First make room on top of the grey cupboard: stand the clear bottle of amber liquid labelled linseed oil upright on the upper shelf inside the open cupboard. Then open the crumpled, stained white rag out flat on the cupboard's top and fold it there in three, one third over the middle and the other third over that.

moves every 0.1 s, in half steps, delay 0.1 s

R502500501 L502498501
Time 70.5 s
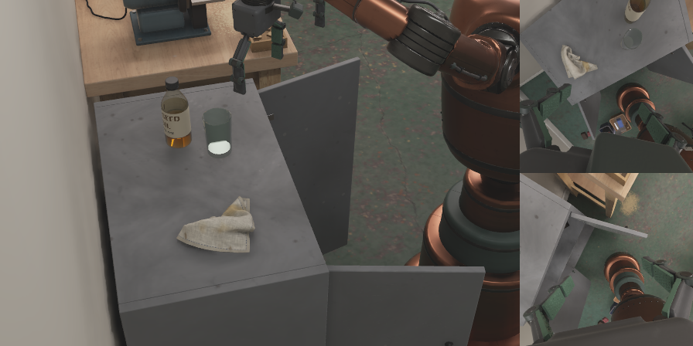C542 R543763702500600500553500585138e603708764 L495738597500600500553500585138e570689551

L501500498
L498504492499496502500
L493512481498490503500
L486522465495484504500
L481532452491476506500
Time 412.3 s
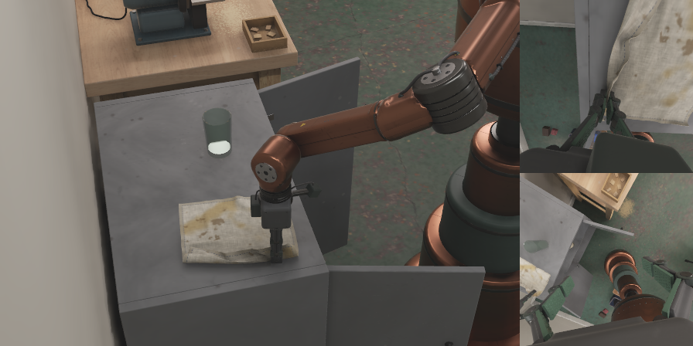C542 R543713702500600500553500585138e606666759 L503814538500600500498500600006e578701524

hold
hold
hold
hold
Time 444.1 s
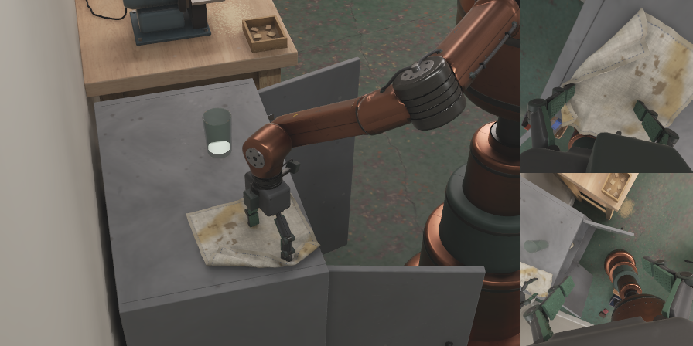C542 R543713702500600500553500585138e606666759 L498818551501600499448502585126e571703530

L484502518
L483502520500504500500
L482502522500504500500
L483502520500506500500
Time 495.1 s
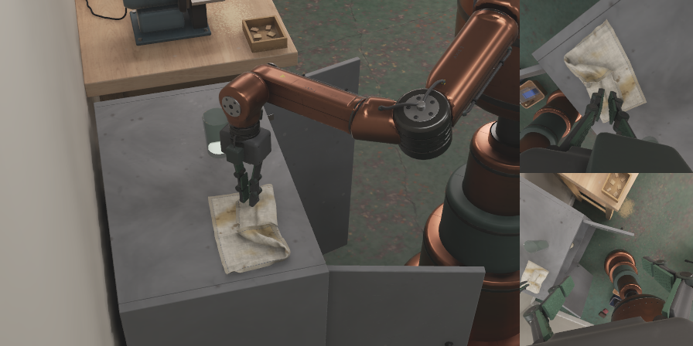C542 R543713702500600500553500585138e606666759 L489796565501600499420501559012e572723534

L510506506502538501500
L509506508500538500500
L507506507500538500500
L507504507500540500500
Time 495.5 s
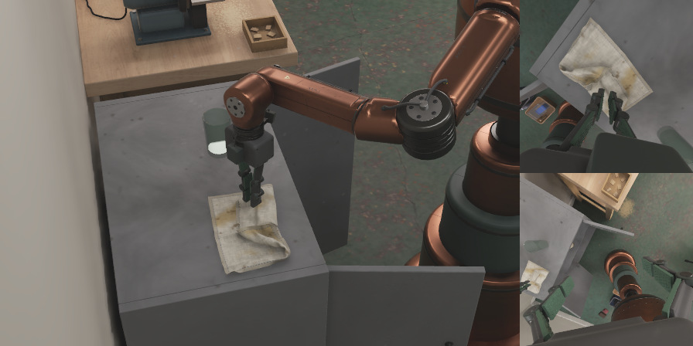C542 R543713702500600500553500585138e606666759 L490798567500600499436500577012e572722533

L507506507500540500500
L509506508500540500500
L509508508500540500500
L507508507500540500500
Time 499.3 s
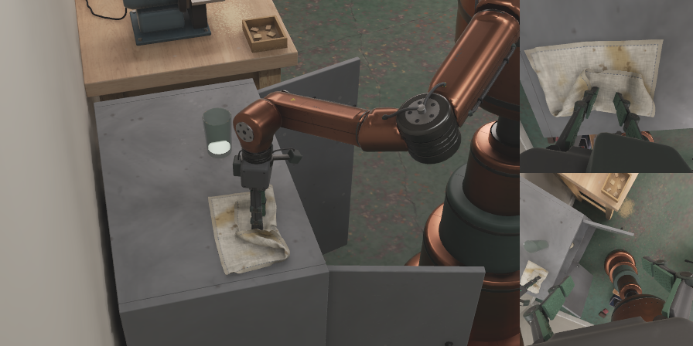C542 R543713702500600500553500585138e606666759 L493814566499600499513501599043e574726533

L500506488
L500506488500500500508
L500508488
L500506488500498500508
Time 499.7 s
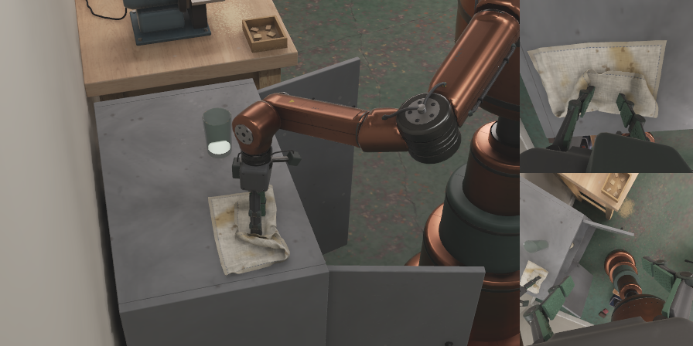C542 R543713702500600500553500585138e606666759 L493814565499600500513501599057e574725533

L501506487
L500506488500500500508
L500508488
L502506489498500499508
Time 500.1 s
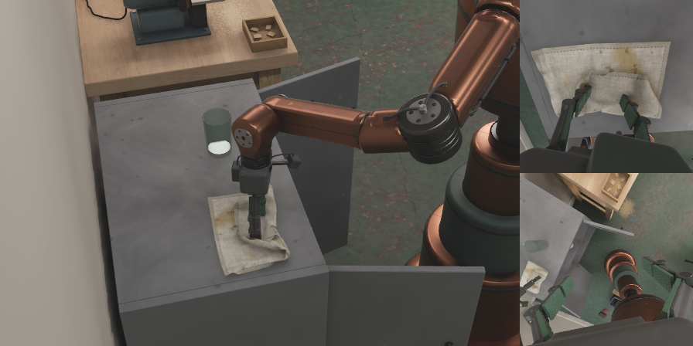C542 R543713702500600500553500585138e606666759 L492814563499600500513500599072e574725533

L502506489
L501506491498500499507
L500506488
L499506490500500500506
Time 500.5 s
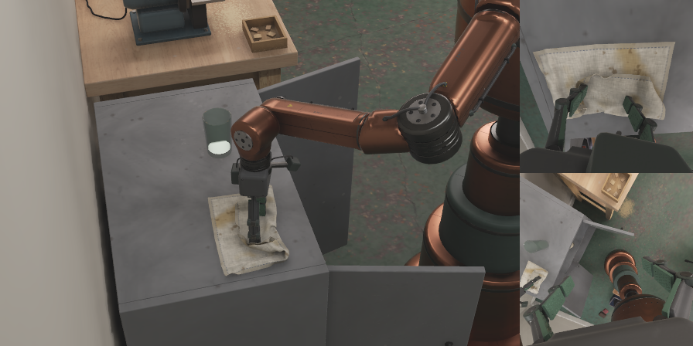C542 R543713702500600500553500585138e606666759 L492815561500600499513501599086e574725533

L500506488
L501506491500500500506
L501506491
L500506493499500502505
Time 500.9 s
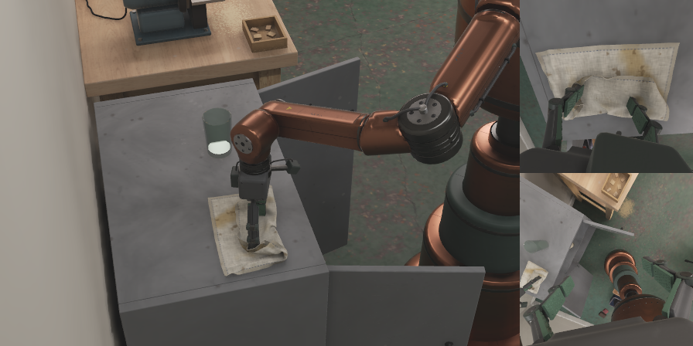C542 R543713702500600500553500585138e606666759 L492815559500600500513500599101e574725532

L500506493
L500506493500500500505
L500506493
L500504493500500500505
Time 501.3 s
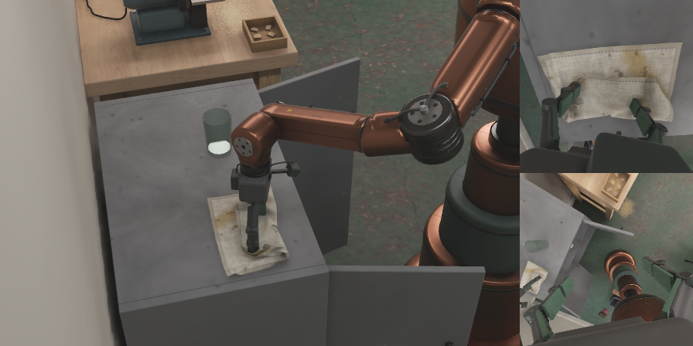C542 R543713702500600500553500585138e606666759 L492816558500600500513500599109e575725532

L500506493
L500504493499500502504
L502504494
L502504494498500499504
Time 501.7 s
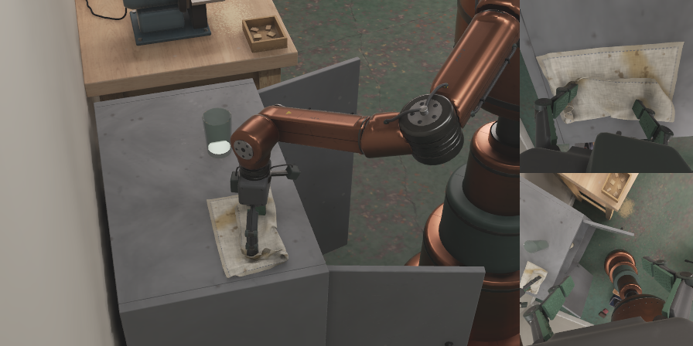C542 R543713702500600500553500585138e606666759 L492817557499600500513500599118e575725532

L500504493
L499504494500500500503
L499504494
L500504496500500500503
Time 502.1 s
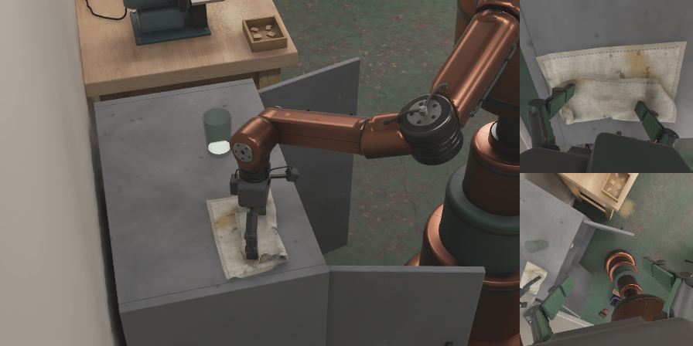C542 R543713702500600500553500585138e606666759 L492817556500600500513501599127e575726532

hold
L501502498
hold
L501502498
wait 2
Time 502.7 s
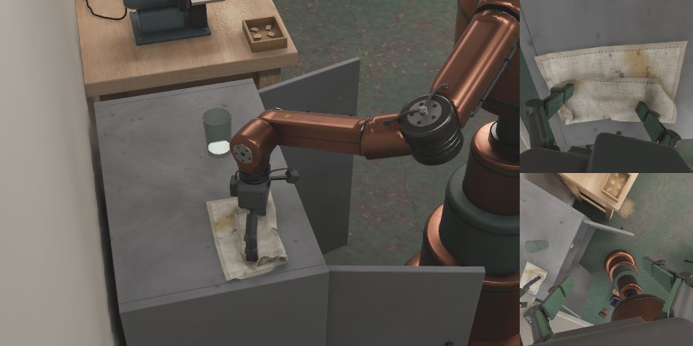C542 R543713702500600500553500585138e606666759 L492818555500600499513501599131e575726532

L500502500
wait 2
L502494501
L502484501
L502468501
L499456502
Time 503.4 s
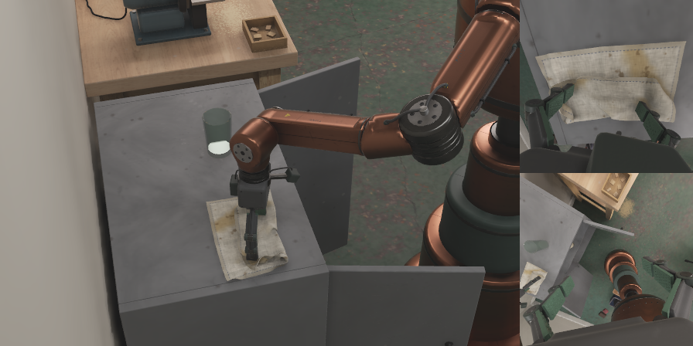C542 R543713702500600500553500585138e606666759 L492816555500600499513501599130e575724532

L499456502500510500500
L500464500500522500491
L500474500500530500500
L497478498500532500481
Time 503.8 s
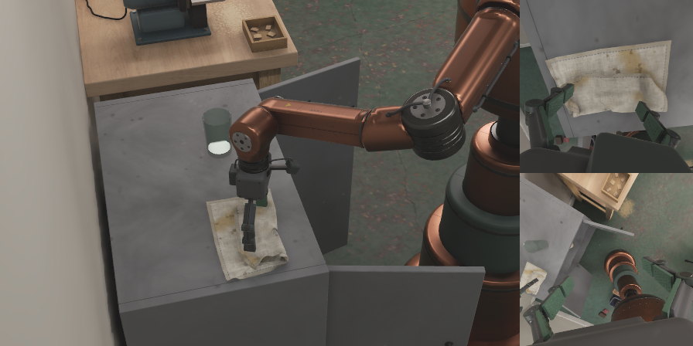C542 R543713702500600500553500585138e606666759 L492809555500600499525501597120e575720530

L495482497500534500500
L495484497500534500486
L495486497500534500500
L493488496500532500486
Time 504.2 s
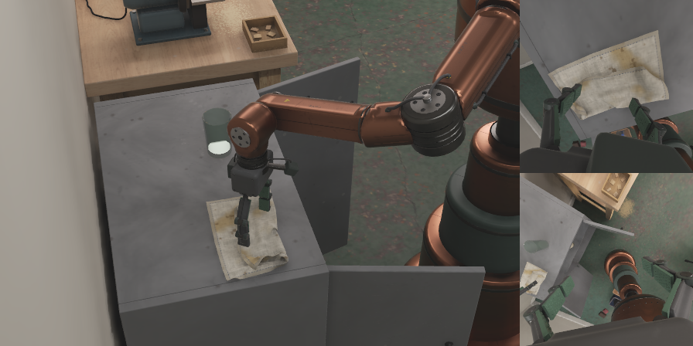C542 R543713702500600500553500585138e606666759 L490806555499600499545501589101e574717530

L493490496500532500500
L492490495500532500486
L493492496500534500500
L493494496500534500486
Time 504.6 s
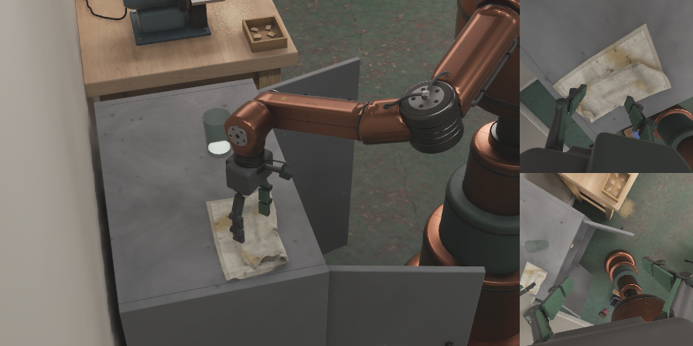C542 R543713702500600500553500585138e606666759 L489805554499600500560501580083e573716530

L493496496500534500500
L493498496500532500500
L493500496500532500500
L493502496501532498500
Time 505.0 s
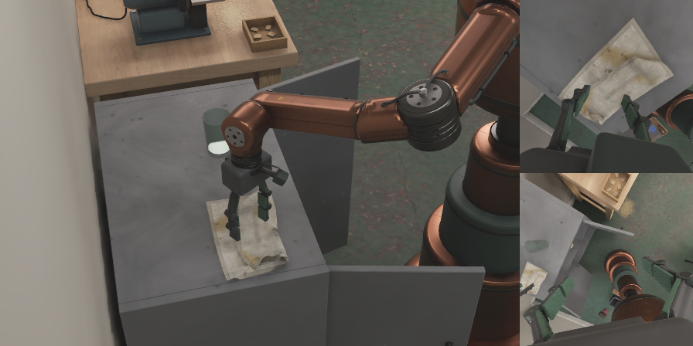C542 R543713702500600500553500585138e606666759 L488805553500600500575500566072e572716531

L494504494501534498500
L494506494501534498500
L493508496500534500500
L492510497500532500500
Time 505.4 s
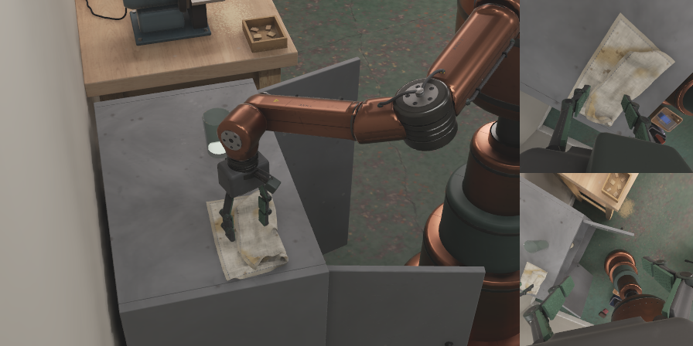C542 R543713702500600500553500585138e606666759 L486806552501600501587499549073e571716532

L492514497499532497500
L492518497499532497500
L494524498501530498500
L497528498500526500500
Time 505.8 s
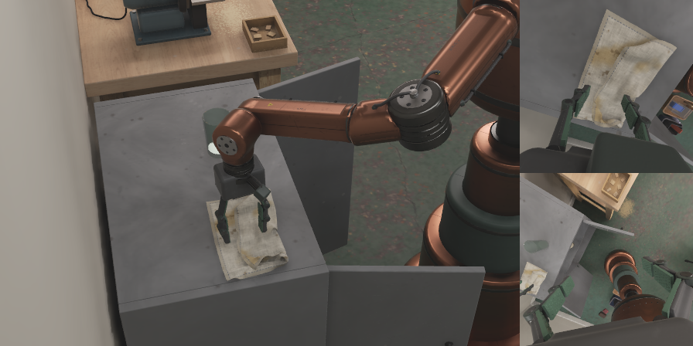C542 R543713702500600500553500585138e606666759 L485810551502600501596498529073e569719534

L498528499500518500500
L498524499499512502500
L499514502
hold
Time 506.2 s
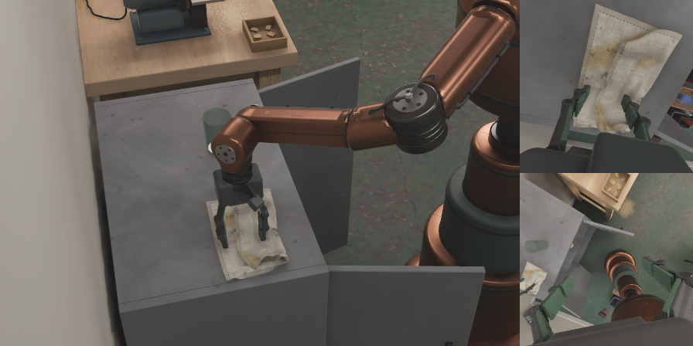C542 R543713702500600500553500585138e606666759 L484814551502600500598498522073e568722536

hold
hold
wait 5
L503502499
L502504501
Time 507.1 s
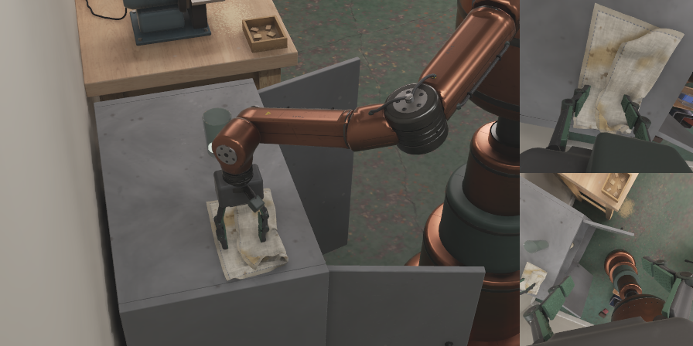C542 R543713702500600500553500585138e606666759 L485814551502600500598498522073e568722536

L502506501
L502506501
hold
hold
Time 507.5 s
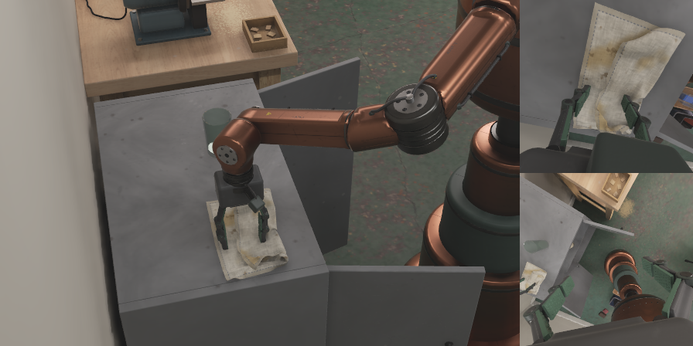C542 R543713702500600500553500585138e606666759 L484814551501600500598499522073e568722536

hold
L504506500
L506508502
L511508502501500498507
L512508503
L513508501501500498512
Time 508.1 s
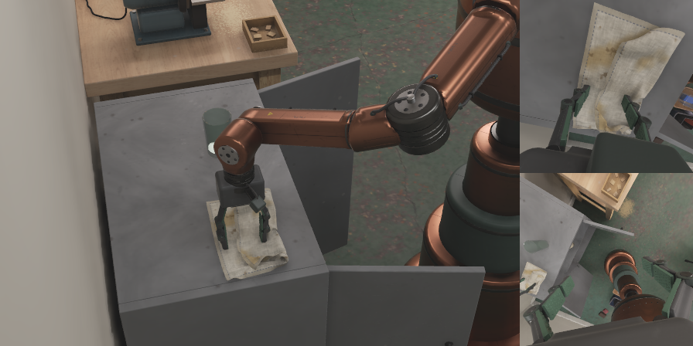C542 R543713702500600500553500585138e606666759 L485814551501600500598499522081e569722535

L511506502
L511506502499500497506
L512506503
L511506502501500498506
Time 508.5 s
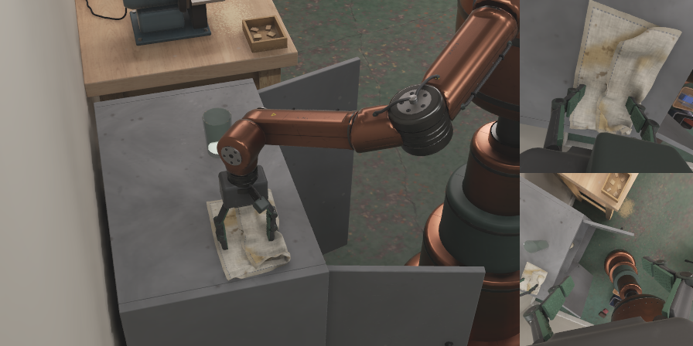C542 R543713702500600500553500585138e606666759 L487815552501600500598499522093e570721534

L511508502
L509506501500500500505
L511506502
L511504502499500497504
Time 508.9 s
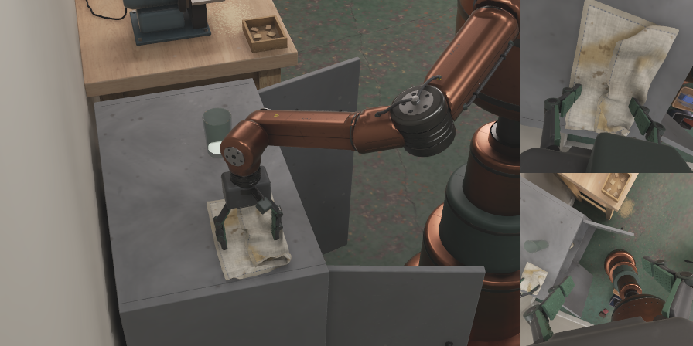C542 R543713702500600500553500585138e606666759 L488816552501600500598499522104e571721533

L511506502
L508506503501500498504
L508506503
L506504502500500500504
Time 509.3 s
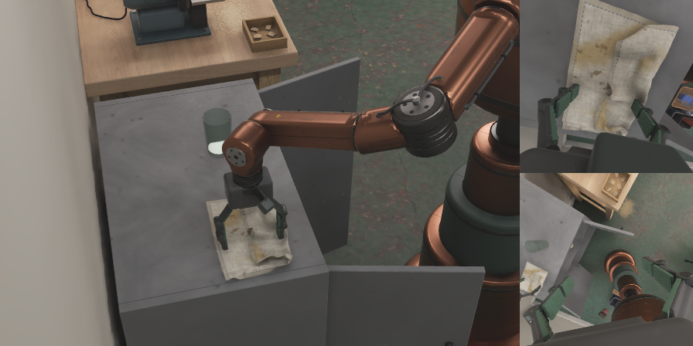C542 R543713702500600500553500585138e606666759 L490816552501600500597499522116e572721533

L506504502
hold
L503502499
L503504499
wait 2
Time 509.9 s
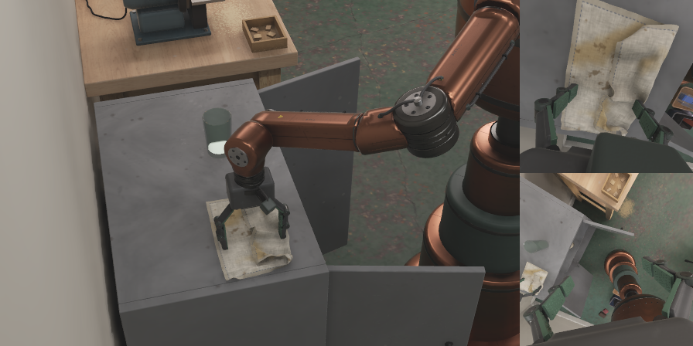C542 R543713702500600500553500585138e606666759 L490817552501600500598499522119e572721533

hold
L502498501
L502492501
L502482501
L502472501501500498493
L502464501500502500500
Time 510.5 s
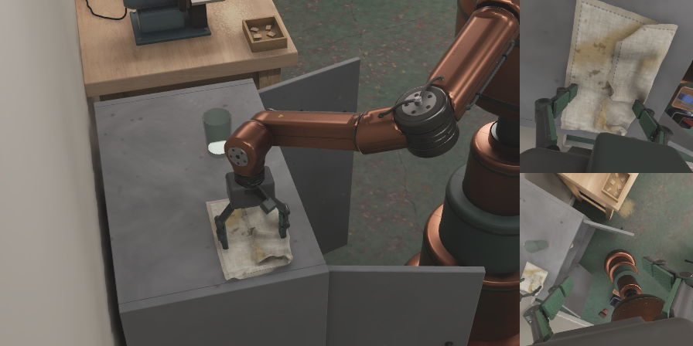C542 R543713702500600500553500585138e606666759 L490815552502600500598498522119e572720532

L501460506500502500485
L495464516500504500500
L489472529501506498491
L485482538501506498500
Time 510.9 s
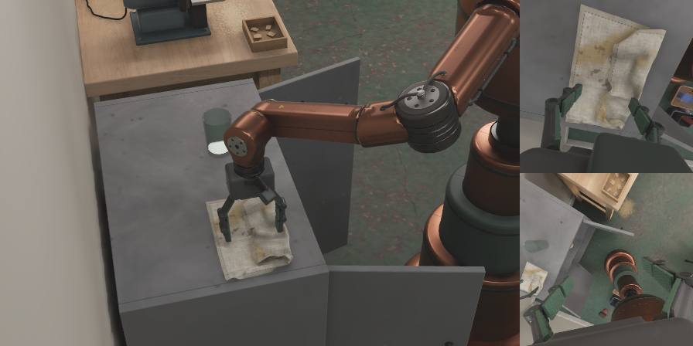C542 R543713702500600500553500585138e606666759 L490809554502600500598498521101e571716531

L485486543501506498487
L487490544
L488492542500504500488
L489494540500504500500
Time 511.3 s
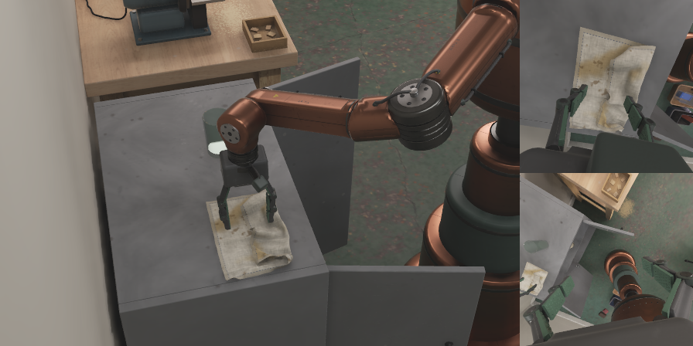C542 R543713702500600500553500585138e606666759 L487807562503600501598497517078e568718535

L487494539500506500490
L489498540500506500500
L488502542500506500500
L488506542500506500500
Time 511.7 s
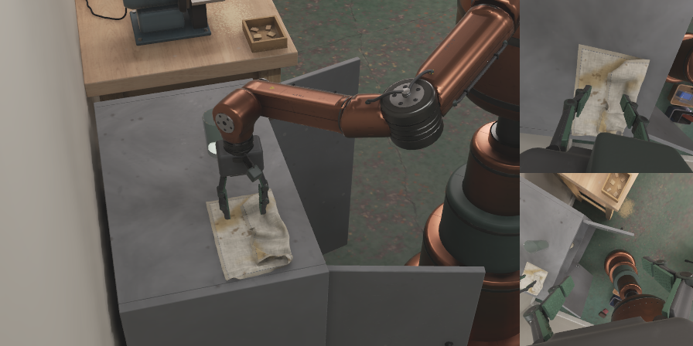C542 R543713702500600500553500585138e606666759 L485806568503600500599497514068e565720538

L487510539500506500500
L490516539500508500500
L490520534500508500500
L493524526
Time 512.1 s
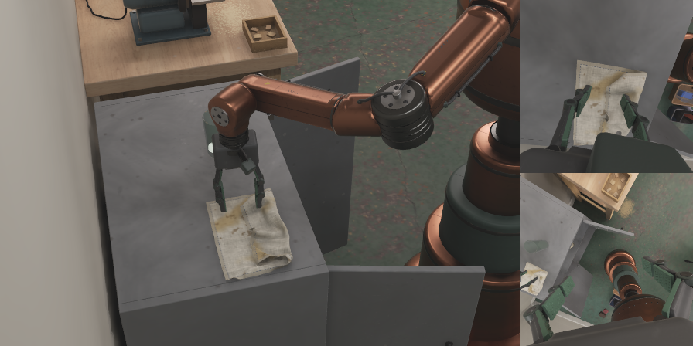C542 R543713702500600500553500585138e606666759 L482808575503600500599497510068e562724542

L496526514
L500524507
L501516503
L502510501
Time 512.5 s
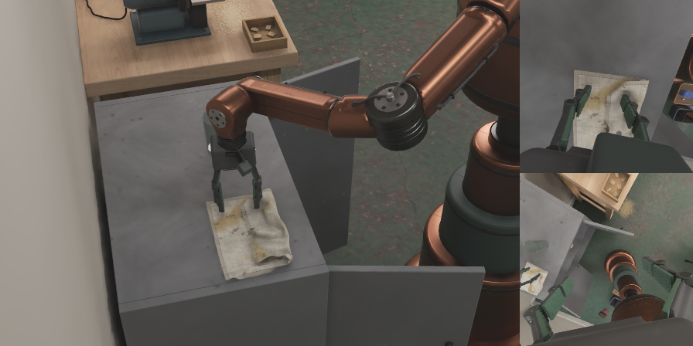C542 R543713702500600500553500585138e606666759 L481813578503600500600497508068e561727545

hold
hold
hold
hold
hold
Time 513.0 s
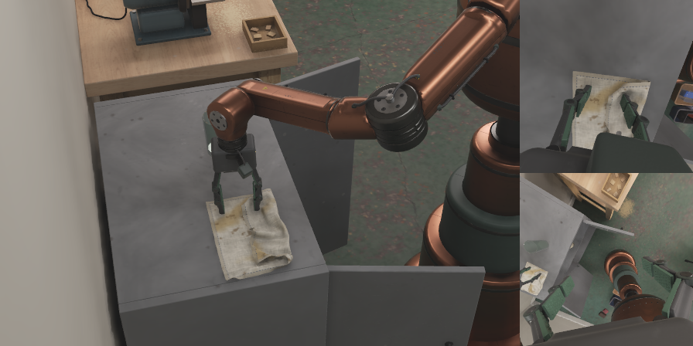C542 R543713702500600500553500585138e606666759 L481814578503600500600497508068e561727545

hold
L502502501
L502504501
L502506501
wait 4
L504506500
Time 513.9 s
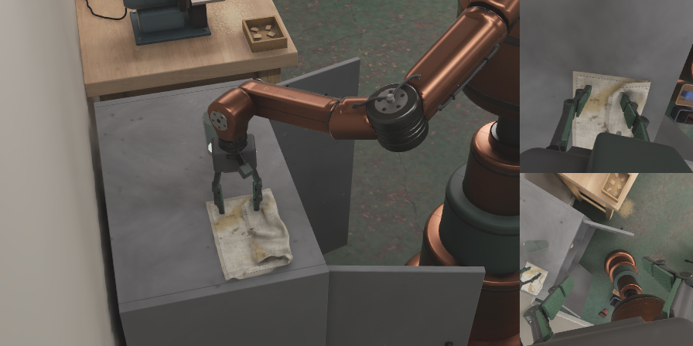C542 R543713702500600500553500585138e606666759 L481814578502600500600498508068e561728544

L507508500
L511508502501500498507
L513508501
L513508501501500498512
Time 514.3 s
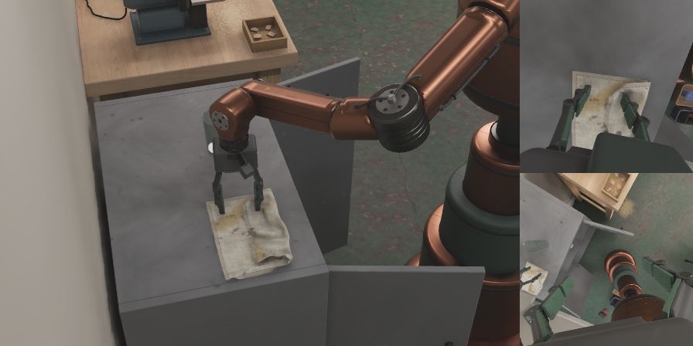C542 R543713702500600500553500585138e606666759 L483814578502600500600498508076e562727544

L512506500
L511504502501500498506
L512506500
L509506501499502497506
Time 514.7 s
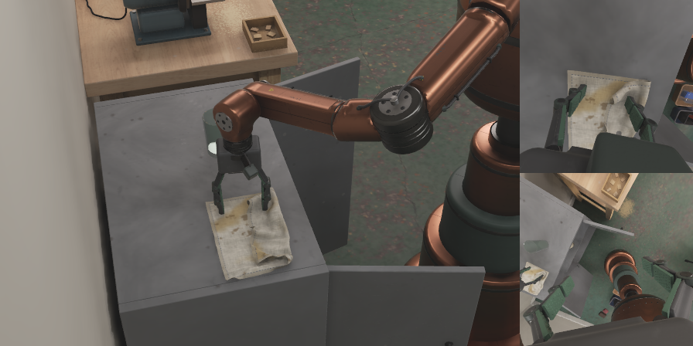C542 R543713702500600500553500585138e606666759 L484815578502600501600498508089e563727542

hold
L505502503
L503504502501500498497
hold
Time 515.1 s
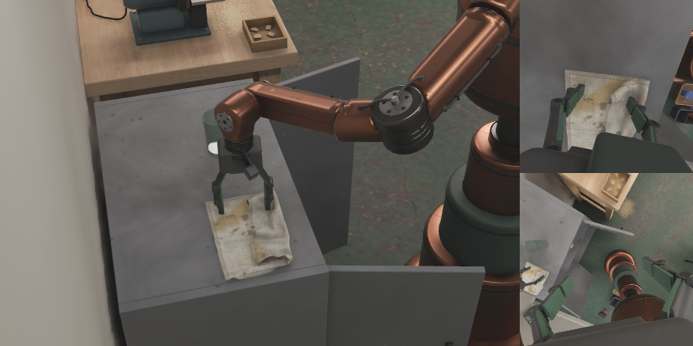C542 R543713702500600500553500585138e606666759 L485815578502600500600498508094e563727542

hold
L504506500
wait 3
L504496500
L504486500
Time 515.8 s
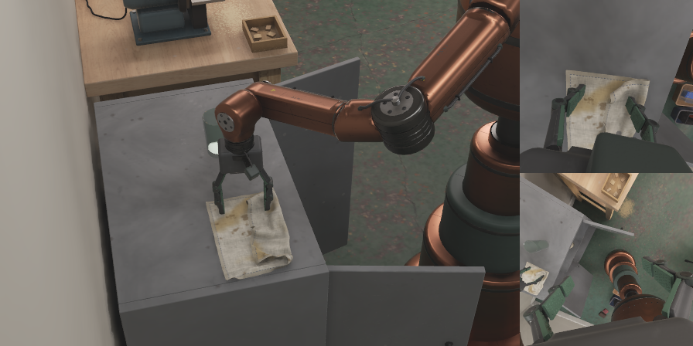C542 R543713702500600500553500585138e606666759 L485815578502600501600498508092e563727542

L502470501499502497500
L500458500500506500490
L500460500500516500493
L502470497500526500484
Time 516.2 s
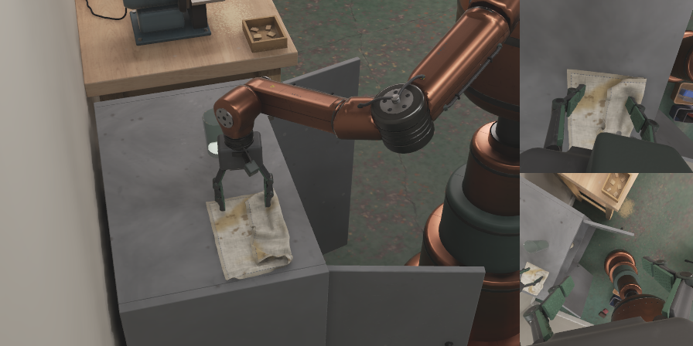C542 R543713702500600500553500585138e606666759 L485810578502600501600498506088e563724541

L505482496500532500500
L505486492500534500484
L509488489500534500500
L510488488500536500487
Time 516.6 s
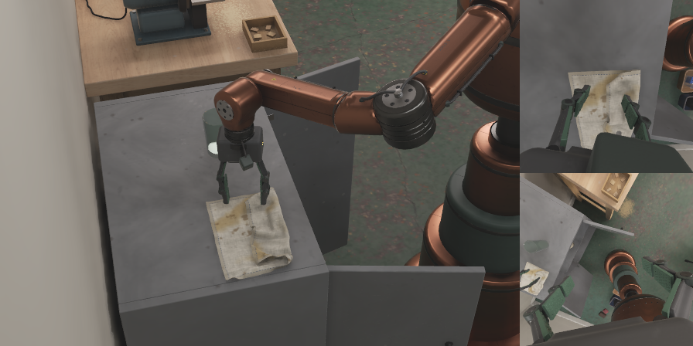C542 R543713702500600500553500585138e606666759 L486807577502600500599498486065e564721539

L510488488502536501500
L510490488502536501488
L511494486502534501500
L510496485499534502488
